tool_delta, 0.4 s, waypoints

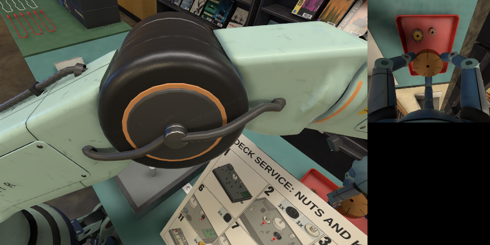R 378 393 149, 14 99 1, 98 -14 15, 57, tips 0 -38 146, 30 18 146, -32 18 146. Base. Camera 1295, 5 75 66, 100 -6 0

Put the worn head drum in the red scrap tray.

R489505541499500500485t500508498i492495498m510493497 B500500500
